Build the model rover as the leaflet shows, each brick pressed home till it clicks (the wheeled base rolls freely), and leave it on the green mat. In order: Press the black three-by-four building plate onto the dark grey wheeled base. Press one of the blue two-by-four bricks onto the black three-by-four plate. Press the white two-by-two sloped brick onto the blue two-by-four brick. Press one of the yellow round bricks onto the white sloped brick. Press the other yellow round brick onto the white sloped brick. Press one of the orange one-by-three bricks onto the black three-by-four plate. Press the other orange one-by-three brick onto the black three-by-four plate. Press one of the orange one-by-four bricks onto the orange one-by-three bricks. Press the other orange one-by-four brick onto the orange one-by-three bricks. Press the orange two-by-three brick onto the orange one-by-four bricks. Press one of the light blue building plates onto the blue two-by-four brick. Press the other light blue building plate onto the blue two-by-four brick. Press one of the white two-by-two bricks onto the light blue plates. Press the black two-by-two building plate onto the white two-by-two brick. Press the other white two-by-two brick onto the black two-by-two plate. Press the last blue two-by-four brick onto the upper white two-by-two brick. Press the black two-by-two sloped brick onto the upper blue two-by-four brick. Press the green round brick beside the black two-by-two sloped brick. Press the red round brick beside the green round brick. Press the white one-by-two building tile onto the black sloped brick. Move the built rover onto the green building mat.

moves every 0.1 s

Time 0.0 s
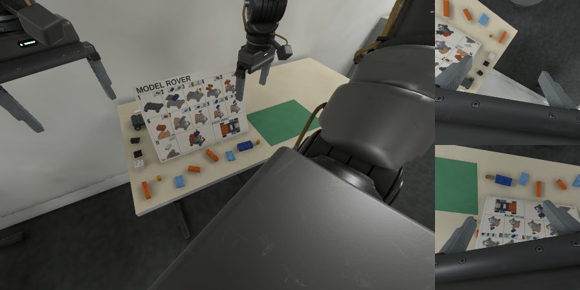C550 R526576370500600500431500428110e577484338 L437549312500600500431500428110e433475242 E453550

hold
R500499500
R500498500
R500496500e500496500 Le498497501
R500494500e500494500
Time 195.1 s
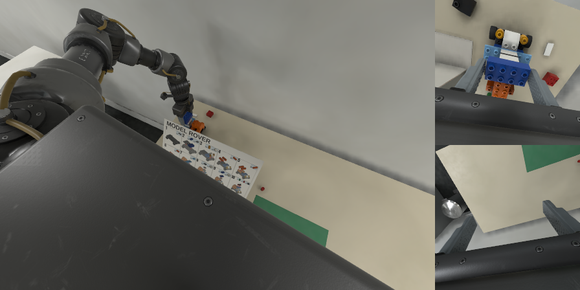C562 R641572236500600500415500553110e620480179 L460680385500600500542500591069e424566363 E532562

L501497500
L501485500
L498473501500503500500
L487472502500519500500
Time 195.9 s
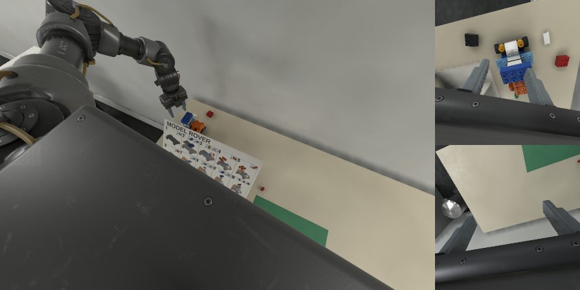C562 R641572236500600500415500553110e620480179 L450669386500600500584500554051e412558360 E532562

L469502492500550500500e473500488
L472510486500550500500e479503490
L476522481500548500500e483511490
L481537477500546500500e491520492
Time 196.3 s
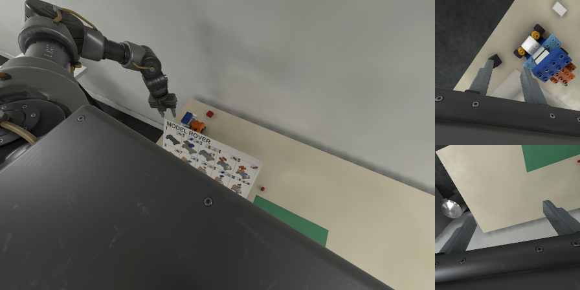C562 R641572236500600500415500553110e620480179 L439672381500600500600500491045e403559356 E532562

L484547476500544500500e497529493
L488549476500540500500e501528494
L491545478500535500500
L494535482500528500500
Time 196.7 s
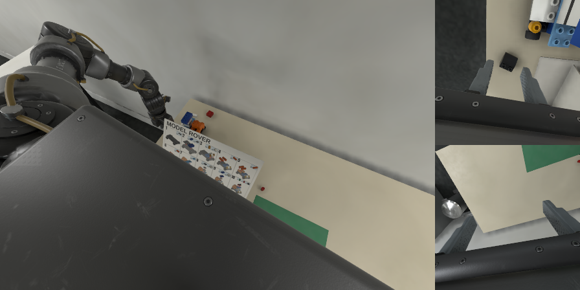C562 R641572235500600500415500553110e620480179 L434690372500600500581500441045e404570354 E532562

L497526486500521500500
L498515492501512499500e501512497
Le498506497
L499501500500501500500
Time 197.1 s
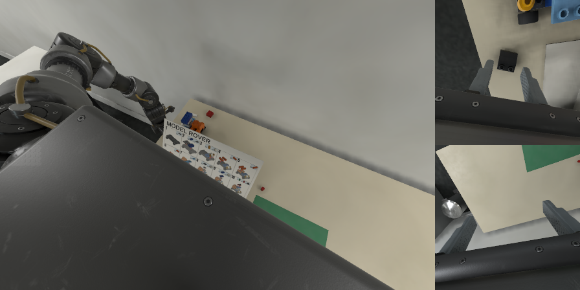C562 R641572236500600500415500553110e620480179 L433698368500600500567500426045e405574353 E532562

hold
hold
hold
L500507500
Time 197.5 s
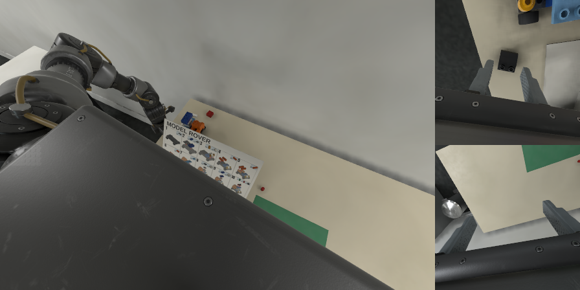C562 R641572235500600500415500553110e620480179 L433698369500600500567500426045e405575353 E532562

L500515500
L500517500
L500513501
L500508500
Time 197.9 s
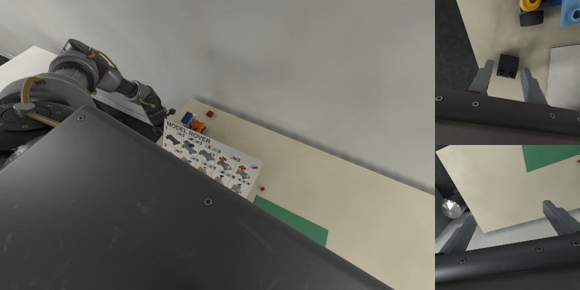C562 R641572235500600500415500553110e620480179 L433703369500600499567500426045e408579353 E532562

L500505499
hold
L500501500
hold
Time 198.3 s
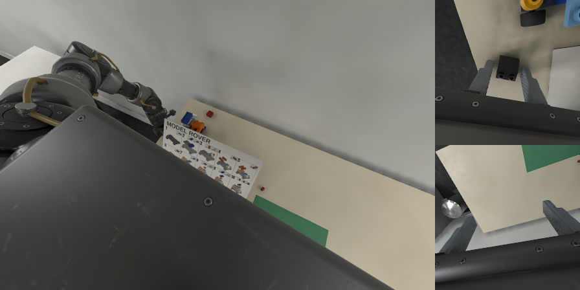C562 R641572236500600500415500553110e620480179 L433705369500600500567500426045e408580353 E532562

L500500500500500500471
L500500500
hold
hold
hold
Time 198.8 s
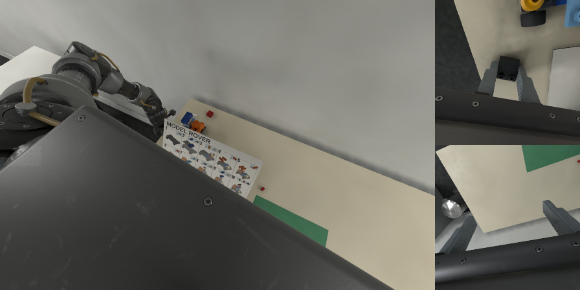C562 R641572236500600500415500553110e620480179 L433705369500600500567500426030e408580353 E532562

hold
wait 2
L500494500
L500486502501497500500
L503473511501483500500
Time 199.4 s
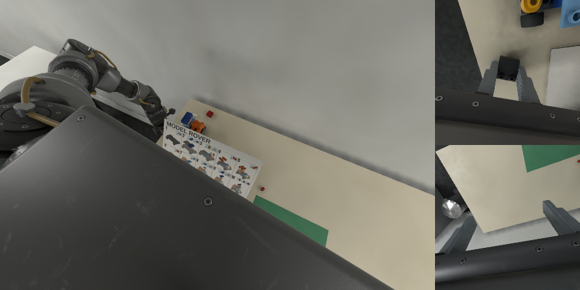C562 R641572235500600500415500553110e620480179 L433701369500600500569500428030e407578353 E532562

L507463520500467500500
L513455528499455500500
L516452529499450500500
L521450528500448500500
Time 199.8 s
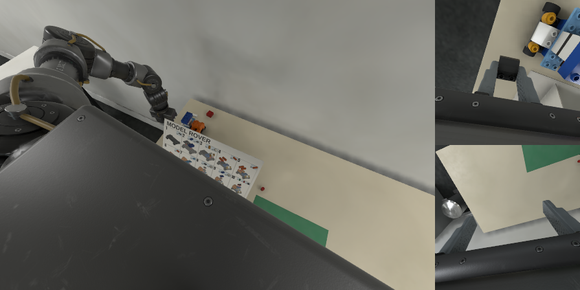C562 R641572235500600500415500553110e620480179 L438684379500600500598500479030e404570354 E532562

L525450524500447500500
L529453518499447500500e511483510
L532460512499448500500
L535477506499448500500
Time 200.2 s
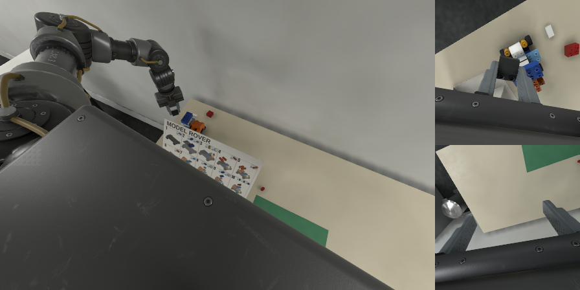C562 R641572236500600500415500553110e620480179 L449667386501600500588499547030e406564357 E532562

L535494500500449501500
L532507496500452500500
L526512494500460500500
L515512496500475500500
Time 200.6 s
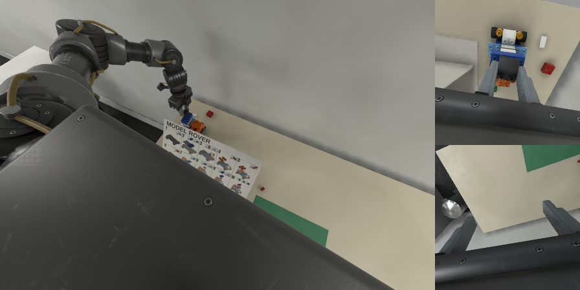C562 R641572235500600500415500553110e620480179 L461669385500600500547500588030e414568359 E532562

L507510497500489500500
L501505500
hold
hold
